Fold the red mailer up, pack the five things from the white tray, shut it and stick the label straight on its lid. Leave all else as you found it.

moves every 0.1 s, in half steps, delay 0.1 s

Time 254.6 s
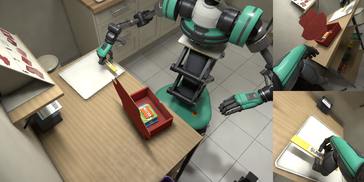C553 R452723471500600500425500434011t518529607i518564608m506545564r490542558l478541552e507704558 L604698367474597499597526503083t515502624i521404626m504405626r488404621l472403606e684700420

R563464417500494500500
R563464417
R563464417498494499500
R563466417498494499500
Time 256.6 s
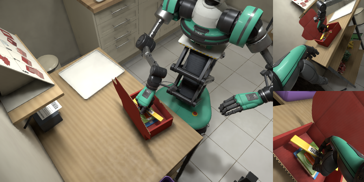C553 R510722383499600501436500423011t518529607i518564608m506545564r490542558l478541552e512697483 L604698367474597499597526503083t515502624i521404626m504405626r488404621l472403606e684700420

hold
hold
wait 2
R500500503
hold
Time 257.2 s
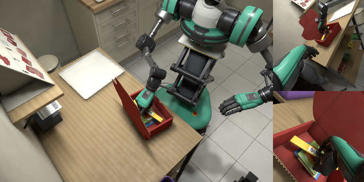C553 R510723383500600500436500423011t517529606i518564608m506545564r490542558l478541552e512698484 L604698367474597499597526503083t515502624i521404626m504405626r488404621l472403606e684700420

hold
hold
R497508500
R494518500
R494518500
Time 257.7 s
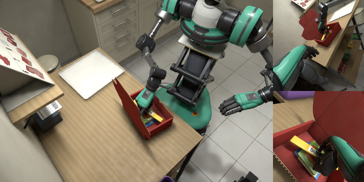C553 R510724383500600500436500423011t517529606i518564608m506545564r490542558l478541552e512698485 L604698367474597499597526503083t515502624i521404626m504405626r488404621l472403606e684700420

R497510500
R500504500
hold
hold
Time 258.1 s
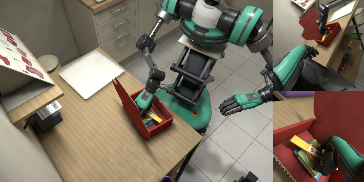C553 R509726383500600500436500423011t517529606i518564608m506545564r490542558l478541552e512699485 L604698367474597499597526503083t515502624i521404626m504405626r488404621l472403606e684700420

Rt500502499i501496498 L490500502
Rt500501500i500499500 L481498507
Rt500499500i500501500 L479496509
R500494500t500498500 L479498509
